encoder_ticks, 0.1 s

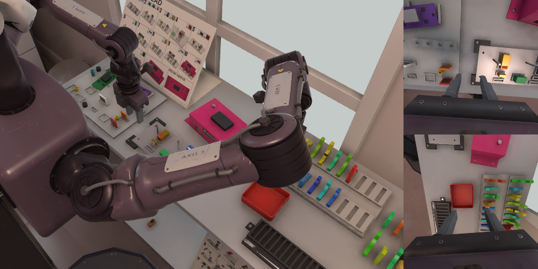R joints 127 44 -136 92 -70 25 -145, 524 -310 203, 0 1 -100, 99 13 0, 60. L joints 100 41 -116 117 -69 -2 -16, 401 156 85, 0 0 -100, 1 -100 0, 41. Torso joints 818. Base. Camera -73 -594 1038, 46 44 -77, 69 -73 0
3490,2551,500,3100,1253,2328,394,60,3190,2514,725,3377,1262,2024,1868,41,818,0,0,2048

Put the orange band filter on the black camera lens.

3490,2551,499,3099,1254,2328,392,60,3184,2617,686,3367,1281,2000,1752,42,818,0,0,2048
